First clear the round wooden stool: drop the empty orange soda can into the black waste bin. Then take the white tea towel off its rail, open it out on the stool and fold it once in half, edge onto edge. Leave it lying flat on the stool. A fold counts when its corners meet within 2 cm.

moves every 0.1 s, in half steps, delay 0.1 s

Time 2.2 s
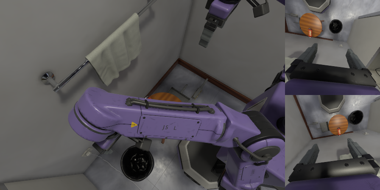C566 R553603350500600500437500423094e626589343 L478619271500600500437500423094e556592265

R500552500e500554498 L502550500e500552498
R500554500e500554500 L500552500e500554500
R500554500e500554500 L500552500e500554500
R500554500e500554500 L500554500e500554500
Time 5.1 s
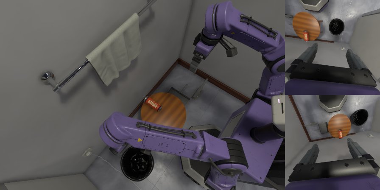C566 R553639350500600500437500423094e625628343 L478658273500600500432500427094e557627257

L523578569503568504500
L529596585503582506500
L533608596501594508500e539502516
L535614600502598510500e526496500
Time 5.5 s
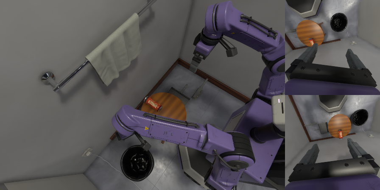C566 R553639350500600500437500423094e625628343 L482671285498600502409499459094e563628261

L536616602500602510500e507492483
L536616604500602510500e488492476
L538616605500602510500e478498487
L539616607500602510500
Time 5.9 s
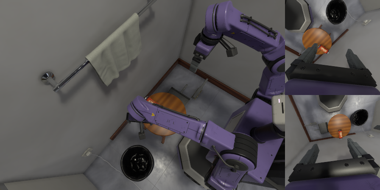C566 R553639350500600500437500422094e625628343 L489692302494600504402493518094e565627260

L538618605498602512500e459510512
L536618606498602512500e450516520
L536618604496602513500
L534616606496600513500
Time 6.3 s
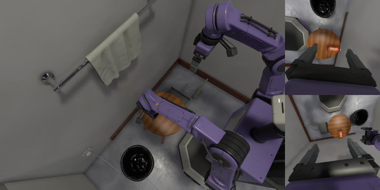C566 R553639350500600500437500422094e625628343 L495712320491599507430489571094e559628261

L536618604494600515500
L536618604494600515500
L533622598494600515500
L530622592494600515500
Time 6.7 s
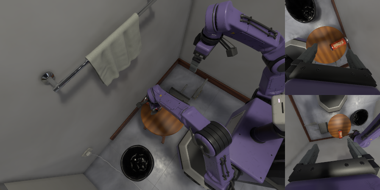C566 R553639350500600500437500422094e625628343 L502732337487599509483489598094e551635271

L527622583493598517500
L523618573493592517500e458576555
L520604562492580515500
L515588548494566511500
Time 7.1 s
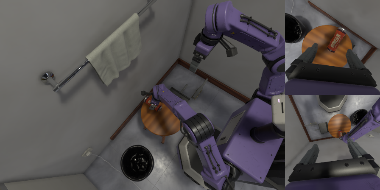C566 R553639350500600500437500423094e625628343 L507753351484598512540495592094e544647282

L509564533497548509500e473548522
L505542521499530506500e477532512
L502522512501516504500e484518504
Le492508501
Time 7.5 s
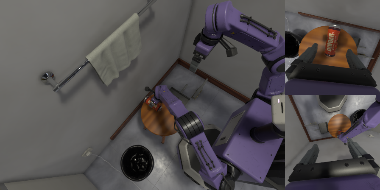C566 R553639350500600500437500423094e625628342 L509763357483598514564500577094e539657287

hold
hold
L498500498500498500482
L498510498
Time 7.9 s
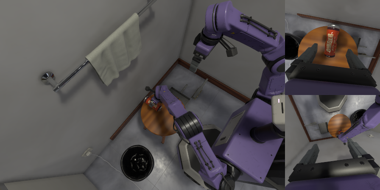C566 R553639350500600500437500423094e625628343 L509764357483597515565500576085e538658287

L496522499500500500500
L496546501
L494566501
L492582501e481558521
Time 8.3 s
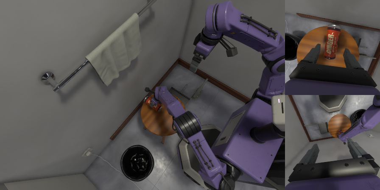C566 R553639350500600500437500423094e625628343 L508769357483597515565500576076e537660288

L490586503e479564519
L488582504e480564517
L489570506e486558516
L493552505
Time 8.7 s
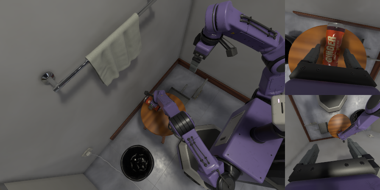C566 R553639350500600500437500423094e625628342 L506783358483598514565500576076e534670291

L495534505
hold
L498508502
hold
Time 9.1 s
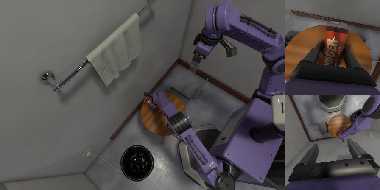C566 R553639350500600500437500422094e625628343 L505789358483597514565500576076e533677293

L500500500
hold
hold
L500500500500500500497
L500500500500500500496
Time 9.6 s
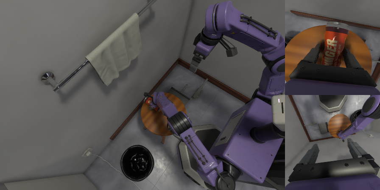C566 R553639350500600500437500423094e625628343 L505789359483597515565500576075e533677293

hold
L500498500500500500497
hold
L500500500500500500497
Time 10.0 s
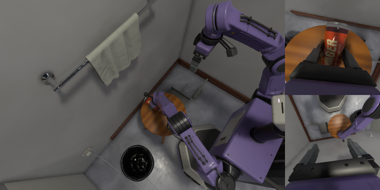C566 R553639350500600500437500423094e625628343 L505789359483597515565500576069e533677293

L500500500
L500500500500500500497
hold
L500500500500500500497
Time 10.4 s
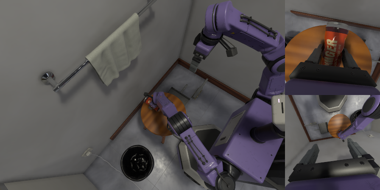C566 R553639350500600500437500423094e625628343 L505789359483597515565500576063e533677293

hold
L500500500500500500497
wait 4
L500490498
L499480494
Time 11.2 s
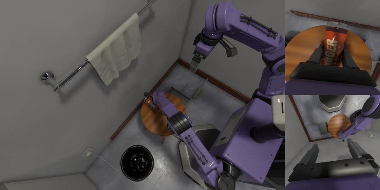C566 R553639350500600500437500423094e625628343 L505789359483597515565500576060e533677293

L496462484
L492450473
L485442452498500498500
L477444427
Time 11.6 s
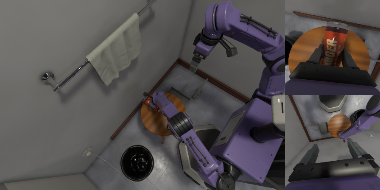C566 R553639350500600500437500423094e625628343 L504783356483597515565500576060e533672291

L470458397495500495500
L462476372495500493500
L457494353493500491500
L453506341493500491500
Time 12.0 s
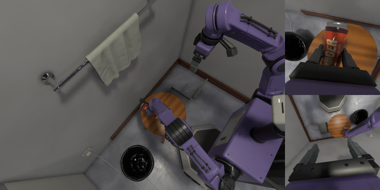C566 R553639350500600500437500422094e625628343 L499776338485598513565500576060e528660281

L453512335491500491500
L452516333491500491500
L453526339491500491500
L456538347493500491500
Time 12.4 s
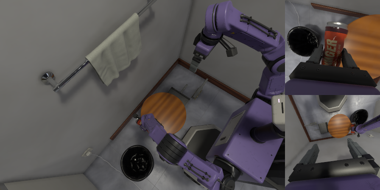C566 R553639350500600500437500423094e625628343 L490778311490599508565500576060e519655265

L460560360493500491500e455530428
L464578372495500493500
L467600388495500495500
L468614398495500495500
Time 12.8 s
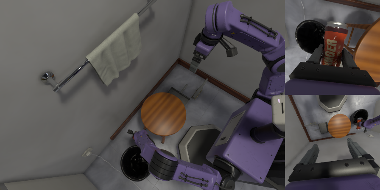C566 R553639350500600500437500423094e625628343 L483788288495600505565499576060e511659251

L471624405495500497500e454600465
L474626407495500497500e459608458
L474626411495498497500e465618445
L475622413e475618441
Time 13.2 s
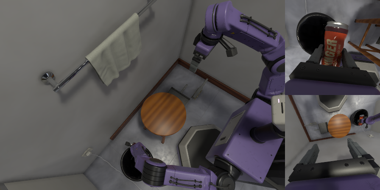C566 R553639350500600500437500423094e625628343 L478809271498600502565500576060e502675244

L476608423498500498500e485608444
L480590434498500498500e496594448
L485564454e500572462
L489544469
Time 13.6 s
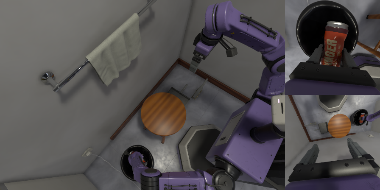C566 R553639350500600500437500423094e625628343 L474827259500600500565500576060e499695234

L494522485
hold
L500502498
hold
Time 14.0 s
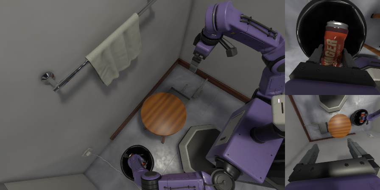C566 R553639350500600500437500423094e625628343 L473831256500600500565500576060e499701231

R500500500
hold
L500500500500500500535
hold
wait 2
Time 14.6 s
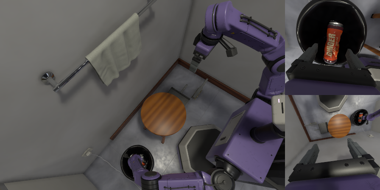C566 R553639350500600500437500423094e625628343 L473832256500600500565500576094e499701231

hold
hold
hold
hold
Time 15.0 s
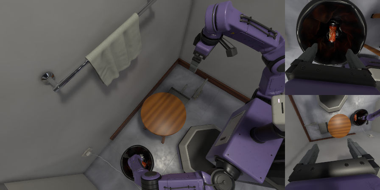C566 R553639350500600500437500423094e625628343 L473832256500600500565500576094e499701231

hold
hold
hold
hold
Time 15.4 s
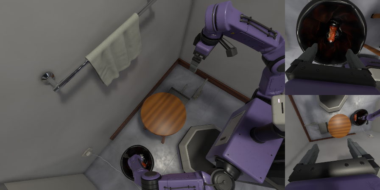C566 R553639350500600500437500423094e625628343 L473832256500600500565500576094e499701231

hold
hold
hold
R497504505498498502460 L498486502504496497460
